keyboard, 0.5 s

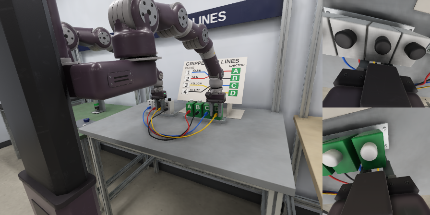R 284 319 876, 1 100 1, 84 0 -54, 35. L -35 319 1083, 0 100 1, 84 0 -54, 35. Base. Camera 1200, -2 28 96, 100 8 0

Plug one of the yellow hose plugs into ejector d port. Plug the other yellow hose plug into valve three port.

R> a5 r46 s9 L> a5 r46 s9
